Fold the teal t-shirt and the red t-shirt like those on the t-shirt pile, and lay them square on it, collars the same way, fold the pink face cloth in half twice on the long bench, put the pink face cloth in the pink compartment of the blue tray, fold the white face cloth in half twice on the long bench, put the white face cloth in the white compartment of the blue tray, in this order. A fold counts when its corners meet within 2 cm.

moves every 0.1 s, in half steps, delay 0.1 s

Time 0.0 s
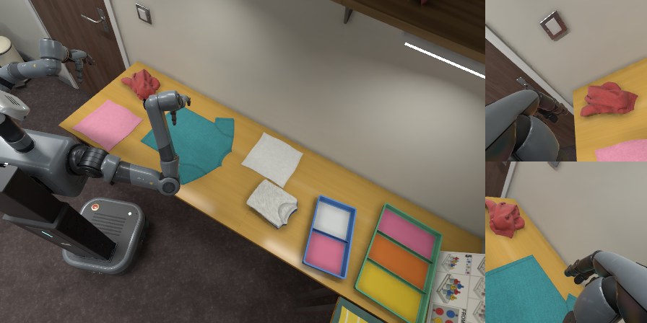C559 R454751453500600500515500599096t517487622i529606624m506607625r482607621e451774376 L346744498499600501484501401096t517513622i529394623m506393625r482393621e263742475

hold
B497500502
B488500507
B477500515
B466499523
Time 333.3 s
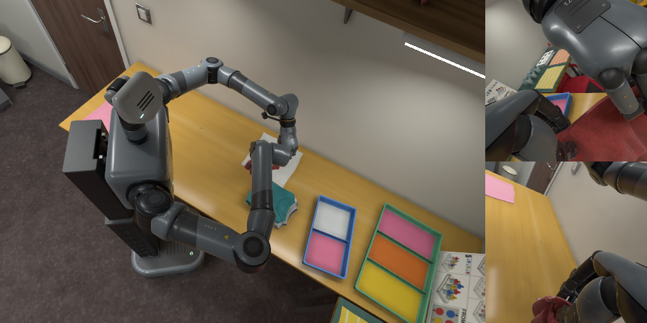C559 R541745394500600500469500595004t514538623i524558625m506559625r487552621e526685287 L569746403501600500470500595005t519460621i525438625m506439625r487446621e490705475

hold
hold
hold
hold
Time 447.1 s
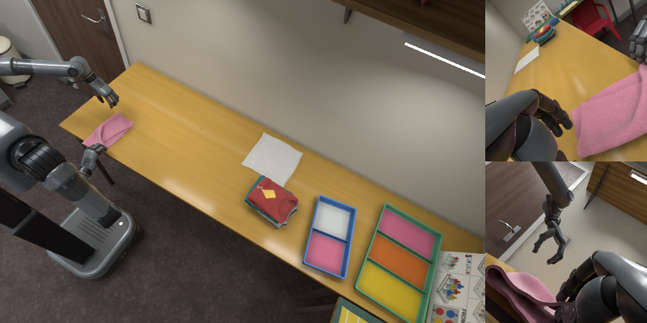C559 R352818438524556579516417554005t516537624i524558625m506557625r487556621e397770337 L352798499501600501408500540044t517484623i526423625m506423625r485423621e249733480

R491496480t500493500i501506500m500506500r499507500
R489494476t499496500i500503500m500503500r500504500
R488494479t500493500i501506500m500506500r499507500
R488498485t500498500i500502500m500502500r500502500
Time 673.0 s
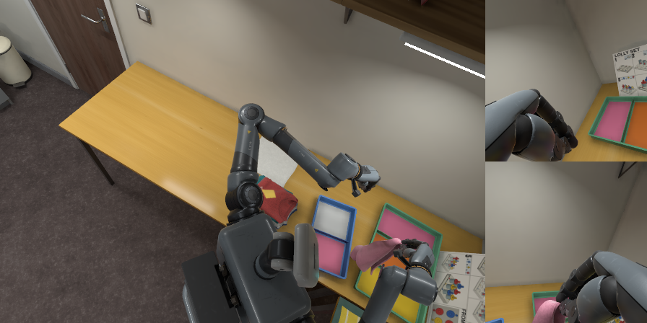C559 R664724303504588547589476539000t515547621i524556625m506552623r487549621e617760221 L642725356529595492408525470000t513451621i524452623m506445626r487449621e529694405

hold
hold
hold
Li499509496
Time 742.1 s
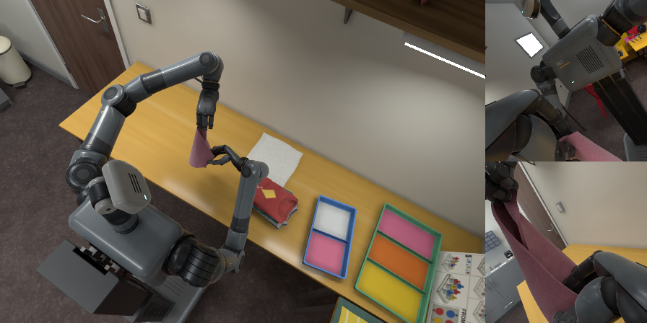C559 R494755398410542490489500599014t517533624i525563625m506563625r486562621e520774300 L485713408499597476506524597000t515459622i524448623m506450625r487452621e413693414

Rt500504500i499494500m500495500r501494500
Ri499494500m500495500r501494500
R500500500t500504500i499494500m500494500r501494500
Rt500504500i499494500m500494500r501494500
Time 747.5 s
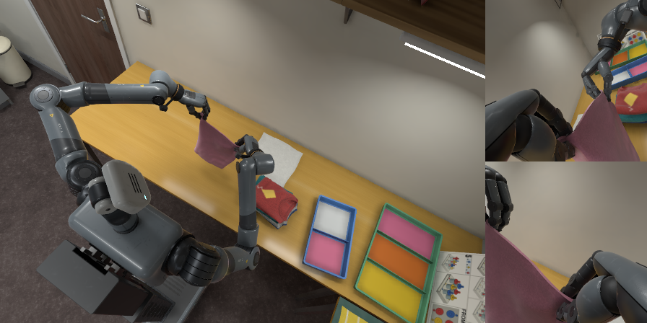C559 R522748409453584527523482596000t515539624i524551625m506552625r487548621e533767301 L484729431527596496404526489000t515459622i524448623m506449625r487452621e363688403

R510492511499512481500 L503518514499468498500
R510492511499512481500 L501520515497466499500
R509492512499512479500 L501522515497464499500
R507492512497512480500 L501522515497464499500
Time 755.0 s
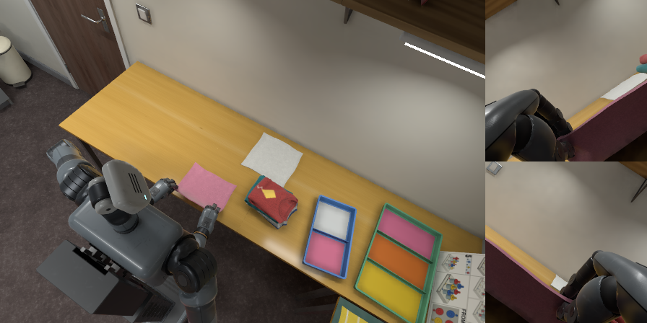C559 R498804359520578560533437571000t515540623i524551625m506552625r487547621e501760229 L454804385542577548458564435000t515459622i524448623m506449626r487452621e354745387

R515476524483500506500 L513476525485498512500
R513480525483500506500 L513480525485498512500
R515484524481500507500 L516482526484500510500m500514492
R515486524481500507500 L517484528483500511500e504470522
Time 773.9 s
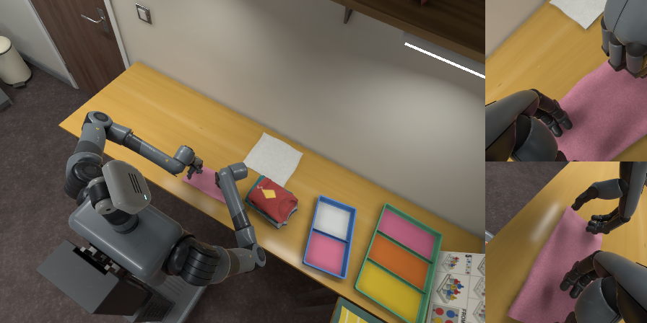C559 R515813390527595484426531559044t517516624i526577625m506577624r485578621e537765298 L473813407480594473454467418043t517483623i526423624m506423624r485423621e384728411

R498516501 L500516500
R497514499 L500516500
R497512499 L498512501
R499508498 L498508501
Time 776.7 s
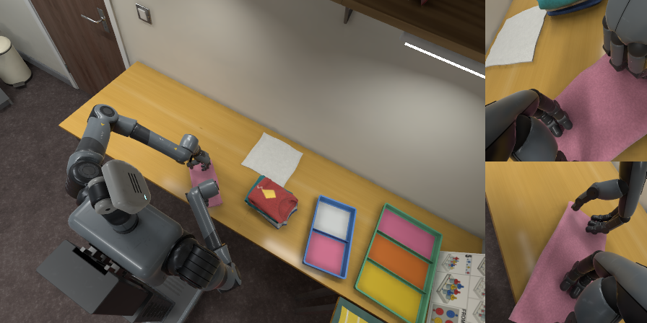C559 R491817375505595469498531595044t517516624i526577625m506577624r485578621e517778283 L478817419466594498408466482043t517483623i526423625m506423624r485423621e391720414

R470502498500528500500i500500501 L512500504500528500500
R471500496500528500500 L512500504500528500500
R471498496500526500500 L514500503500528500500
R471500498499526498500 L515500501500526500500
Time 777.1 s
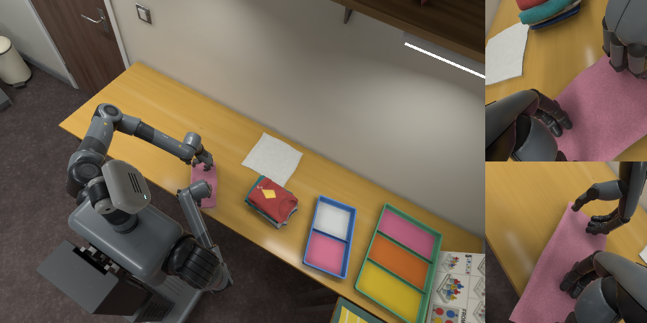C559 R485817374498595469518531594044t517516624i526577625m506577624r485578621e509780283 L480817420466594505406466502043t517483623i526423625m506423624r485423621e395719414

R470500500500526500500e474506510 L513502500500526500500
R473500501500524500500i500501499e490504512 L510502498500526500500i500499499
R475500503500524500500e502500518 L510500498500524500500
R475500503498522501500e508498521 L512500498500522500500
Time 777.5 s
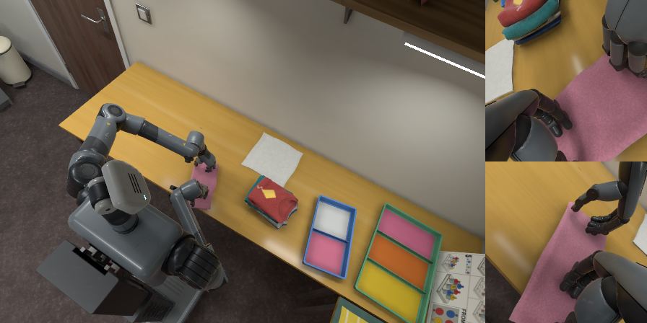C559 R478817374493595470535531588044t517516624i526577625m506577624r485578621e504781284 L483817420468594512408466520043t517483623i526423624m506423624r485423621e399719414

R477500502498520501500e510496522 L512500498500520500500
R480498503500520500500e512496521 L509500497500520500500
R482498504500520500500e509496520 L509498497500520500500i500499501
R482500504500518500500i500499500e497498516 L507500495500518500500
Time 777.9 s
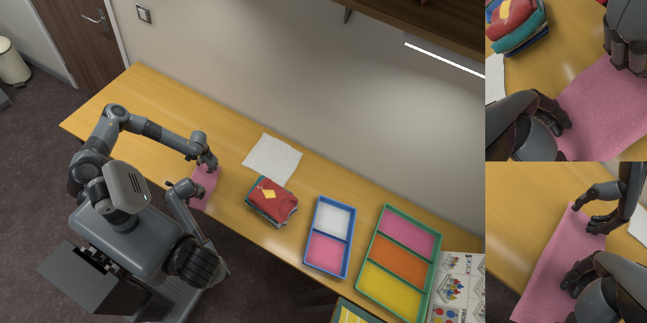C559 R473816375488595471549531582045t517516624i526578625m506577624r485578621e506780288 L485817420470594516412466534043t517483623i526423624m506423624r485423621e402719414

R483500506500516500500 L507500495500516500500
R485502506500514500500 L507500495500514500500
R487502505500512500500 L506498498500512500500
L504498499
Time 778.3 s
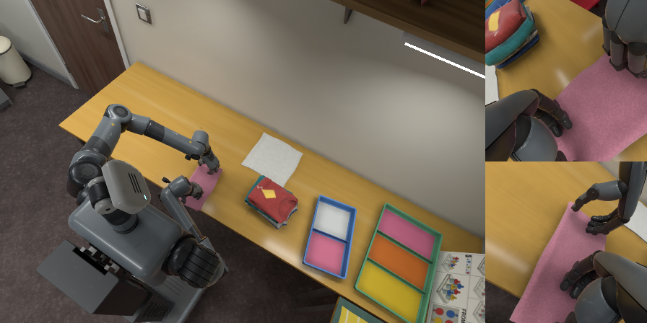C559 R470817376485595473558531575044t517516624i526577625m506577624r485578621e504780291 L487817419473594520417467544043t517483623i526423625m506423624r485423621e404719414

hold
Li500501500
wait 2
R500492500 L500498500
R500486500 L499494498
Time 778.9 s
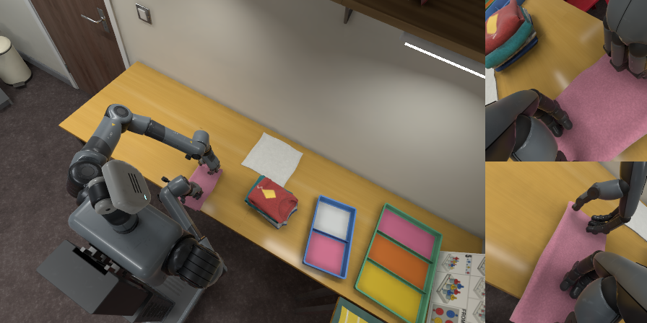C559 R469817376484595473559531574044t517516624i526577625m506577624r485578621e503781292 L487817419473594520417467545043t517483623i526423625m506423624r485423621e405719414

R500482500 L500490500
R499482498 L500486500
R498488494504500499500 L500484500
R497494491511498494500 L500482500
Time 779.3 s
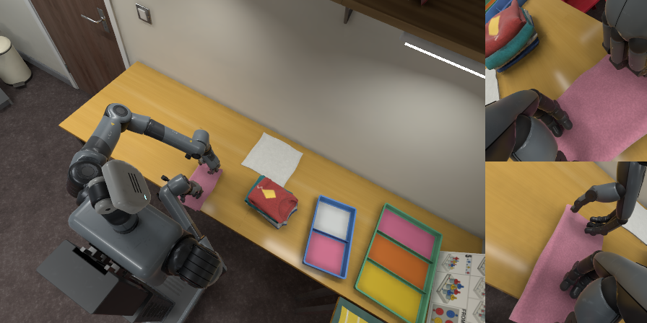C559 R469813376484595473559531574044t517516624i526577625m506577624r485578621e502781292 L487815419473594520417467545043t517483623i526423625m506423624r485423621e404718415

R494496483517496487500 L501480504
R492494479524494485500 L505478507
R489496476528494483500 L507480514
R489500476530494483500 L509480520
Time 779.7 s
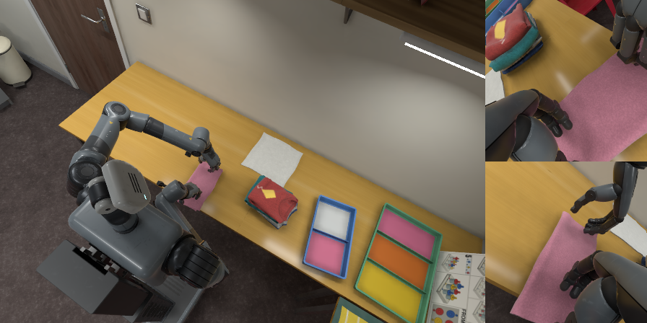C559 R469812374492599485559517579044t517516624i526577625m506577624r485578621e505781287 L488811420473594520417467545043t517483623i526423625m506423624r485423621e403716415

R492502477529492481500e532494471 L512480521e513488502
R492502477529492481500e533492475 L514482520
R493502481530494483500e528492479 L513486523
R494506485530494483500 L509488524497500499500
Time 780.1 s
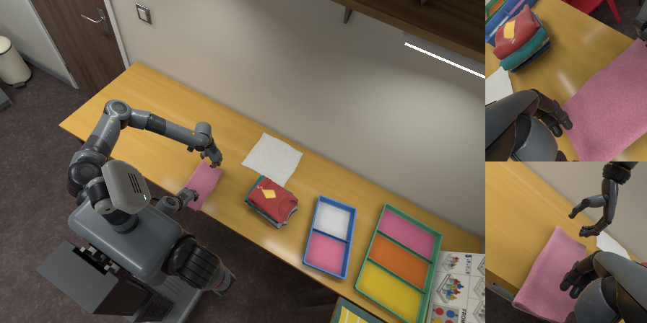C559 R467812370506600507555491583044t517516624i526577625m506577624r485578621e512779281 L490807424473594520417467545043t517483623i526423625m506423624r485423621e406714415

R493510488529494481500 L508490527497498497500
R494514489529494481500 L506492528496496495500
R496518489532494482500 L507494530496494495500
R496522489532494482500 L505496532495492493500
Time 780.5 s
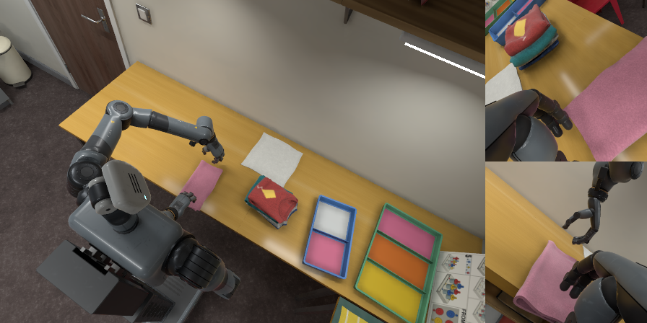C559 R466814367519594529549465580044t517516624i526577625m506577624r485578621e516778278 L492805430474595518416469545043t517483623i526423625m506423624r485423621e407715415

R498524490530494483500 L506496534495492491500
R497524491529494485500 L506496538494492489500
R497520492527494486500e505498513 L506496538494492489500
R499518496525496487500e502500516 L502496535494492489500
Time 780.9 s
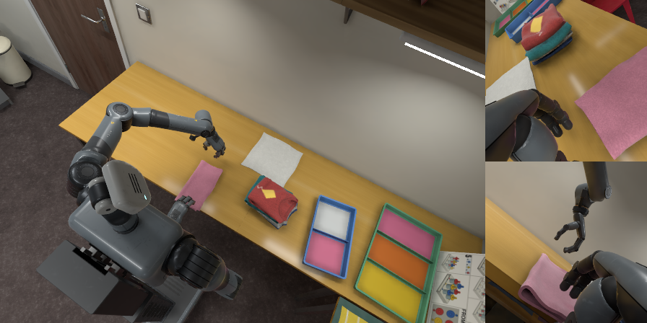C559 R466818366529581551539442571044t517516624i526577625m506577624r485578621e517777278 L494804437480597512412476541043t517483623i526423625m506423624r485423621e407717415

R502516499521498488500 L500496530494492489500
R502514499518498491500 L501496525495492491500
R503510501516498492500 L501498519496494495500
R503508503514498493500 L500500511499498496500
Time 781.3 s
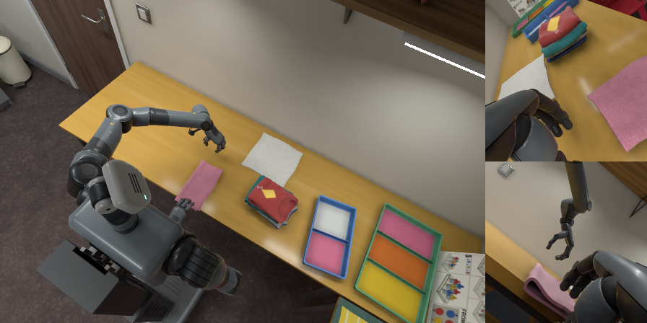C559 R466821366534569564532428561044t517516624i526577625m506577624r485578621e517778281 L494803443486599507408485537043t517483623i526423625m506423624r485423621e406719414

R504506505509498495500 L499500504
R506504504506498498500
R505504509504500499500
R506502511
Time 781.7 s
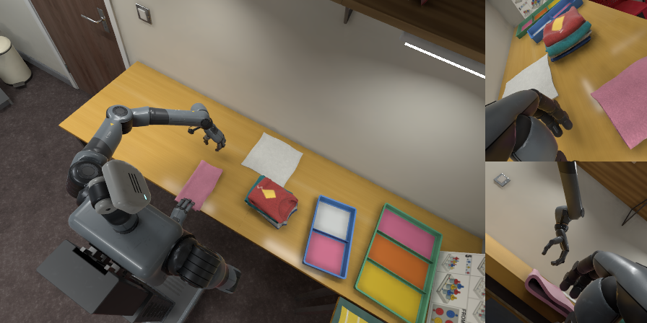C559 R467822367536562570528422556044t517516624i526577625m506577624r485578621e516778282 L494803445488599506408486536043t517483623i526423625m506423624r485423621e406720414

R507500512
R509500514
R509500514
R507498512
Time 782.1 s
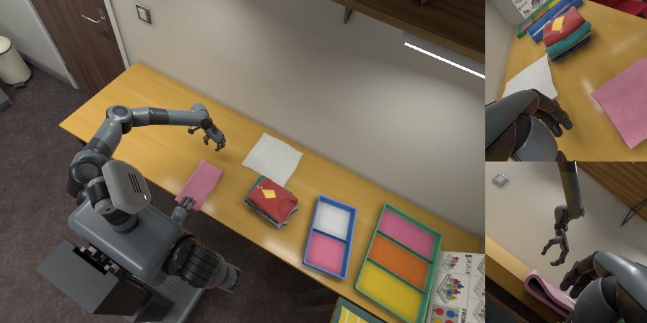C559 R469822370536561570528421555044t517516624i526577625m506577624r485578621e517778284 L494803445488599506408486536043t517483623i526423625m506423624r485423621e406720414

R505498509
R503498508
R501500504
hold
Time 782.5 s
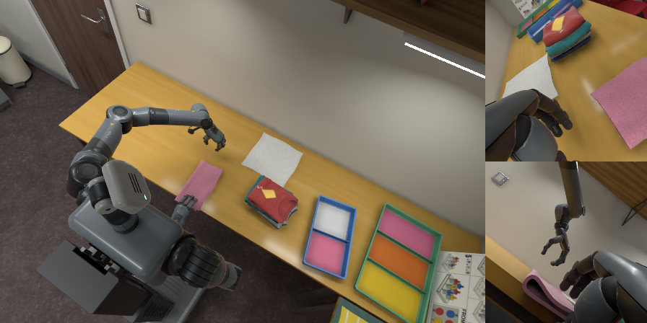C559 R470822372536562570528421555044t517516624i526577625m506577624r485578621e517778284 L494803445488599506408486536043t517483623i526423625m506423624r485423621e406720414

hold
R499500498
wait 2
R500496500t500503500i500499500r500498500
R501494502t500508499i500496500m500498500r500496500
R501490504t500502500i500499500m500499500
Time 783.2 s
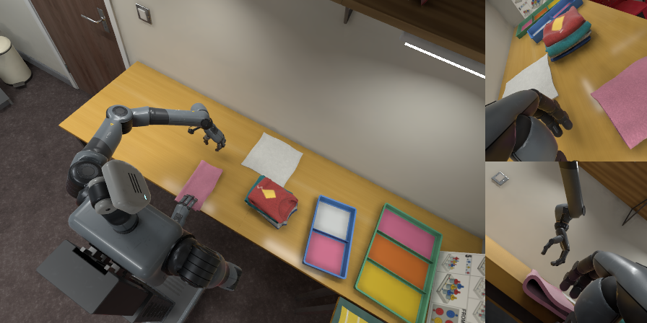C559 R470822372536562570528421555044t517517624i526577625m506577624r485578621e517778284 L494803445488599506408486536043t517483623i526423625m506423624r485423621e406720414

R501488504t501510498i500494499m500496499r501494500
R501488504t500500501i500498500m500498500r500497500
R501490502t500504500i500498500m500499500r500496500
Rt501514497i499492499m500496500r500497500
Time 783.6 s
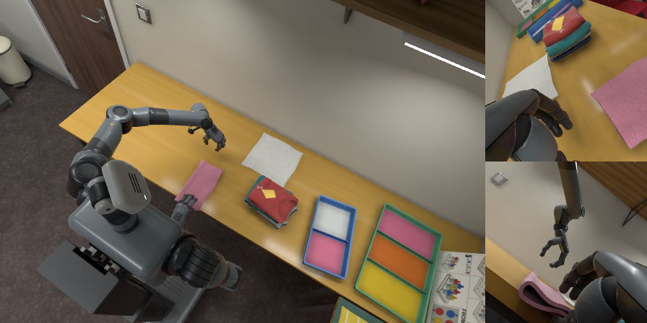C559 R470820373536562570528421555032t517525623i526572624m506574624r485572621e518777284 L494803445488599506408486536043t517483623i526423625m506423624r485423621e406720414

Rt500502499i500499500m500500501r500499500
Rt499497501i500500501m500499501
Rt499496501i500502501r500498500
Rt500504499i500497499m500498499r500496500 L501500502
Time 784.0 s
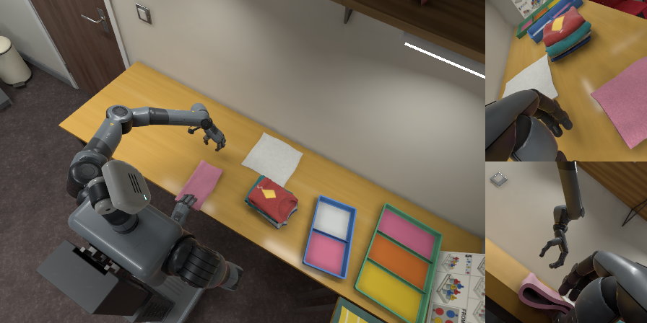C559 R470819373536562570528421555027t517528623i526570624m506573625r485570621e518777284 L494803445488599506408486536043t517483623i526423625m506423624r485423621e406720414

R499502498t500501501i500497500m500497500r500497500
R499504496t500503501i500496500m500495500r500495500
R498504494m500495500r500496500
R497506492t500504500i500495500m500493500r501494500
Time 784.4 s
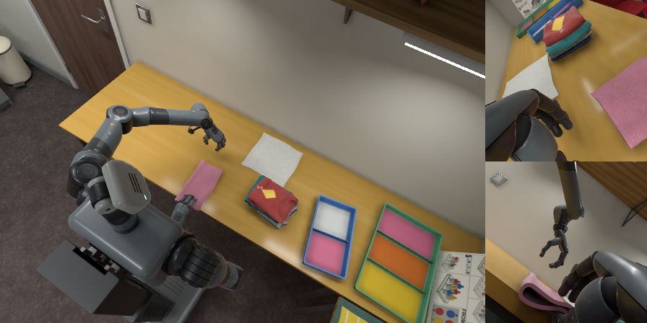C559 R470819373536562570528421555024t517528624i525567625m506570625r486566621e518777284 L494803445488599506408486536043t517483623i526423625m506423624r485423621e407720414

R497506492t500505500i500496500r500495500
R498504494t500505500i500496500m500495500r501494499
R498504494t500505500i500495500m500495500r501494499
Rt500505500m500495500r501494500
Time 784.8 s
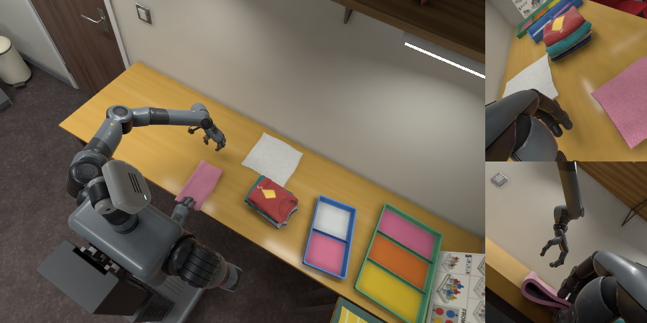C559 R469820371536562570528421555013t517533624i525562625m506562625r486559621e517777284 L494803445488599506408486536043t517483623i526423625m506423624r485423621e407720414

R499502498t500505500i500495500m500495500
Rt500505500i500495500m500494500r500495500
R499500498t500506500i499494500m500494500r501494500
Rt500507499i499493499m500493499
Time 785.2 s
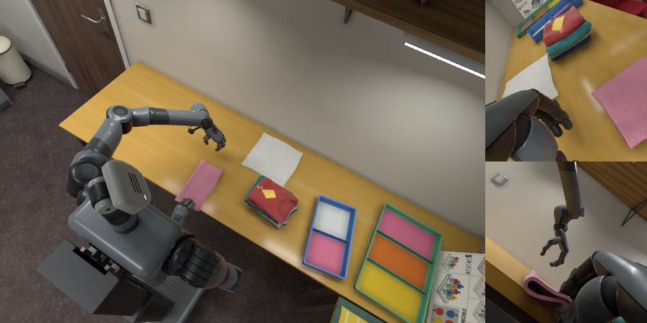C559 R469821371536562570528421555004t517537624i524558625m506557625r487553621e517778283 L494803445488599506408486536043t517483623i526423625m506423624r485423621e407720414

R499502498t500504499i499492499m500492499
Rt501509498m500496498
Rt503525491i499487494m500492495
Rt505540482i498480490m500488493
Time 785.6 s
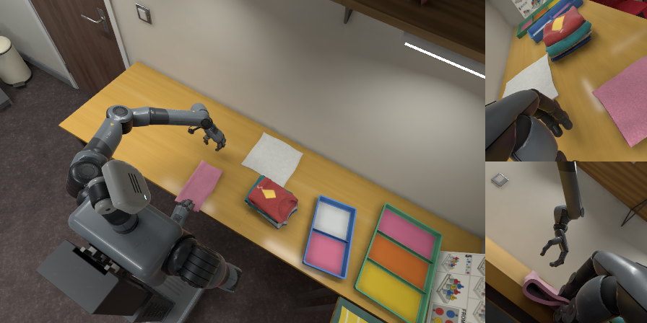C559 R469821370536561570528421555003t516535625i524554626m506554627r487549622e517778283 L494803445488599506408486536043t517483623i526423625m506423624r485423621e407720414

Rt507545476i498475487m500485492
hold
hold
R501492502t507542477
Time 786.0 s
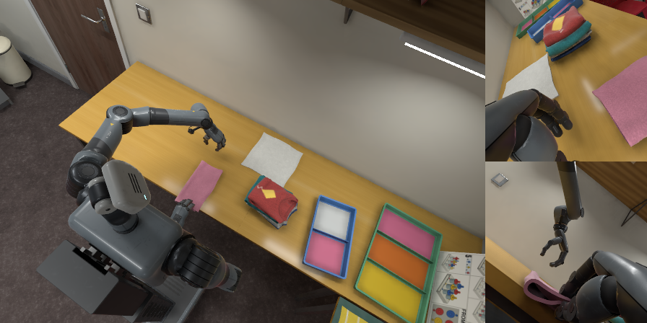C559 R469821370536561570528421555000t516540625i524555626m506556626r487549622e517778283 L494803445488599506408486536043t517483623i526423625m506423624r485423621e407720414

R503482503498500501500 L501500504
R505468507e518494504 L503500508500498500500
R505456509496500501500e521492505 L503498509
R506454511496500501500 L503498509
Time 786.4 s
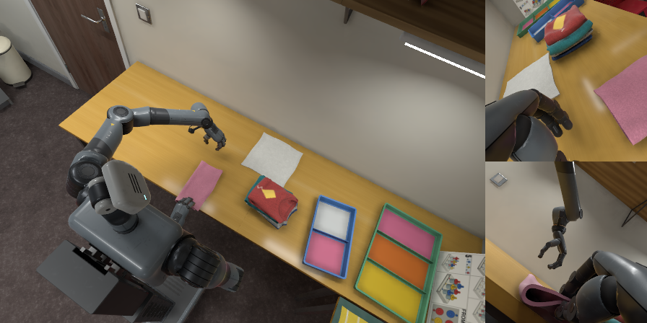C559 R470816371536562570528422556000t516540625i524555626m506555626r487548621e519777284 L495803446488599506407486535043t517483623i526423625m506423624r485423621e407720414

R507458512497500503500 L502498510500498500500
R507464514495500504500 L502500512
R509470514492500503500 L501500515
R510474516491500503500 L504500516500498500500
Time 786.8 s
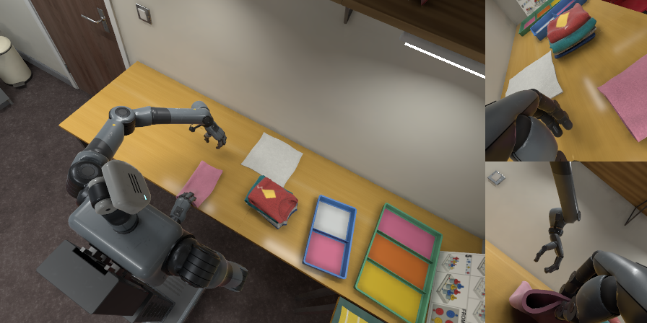C559 R471808374534566567530425559000t516540625i524555626m506555626r487548621e523775284 L495803449488599506407486534043t517483623i526423625m506423624r485423621e409721414

R509476520488500507500 L506500515
R510474522484500508500 L505500513500498500500
R511474524484500508500 L502500512
R511478524484500508500 L502500510
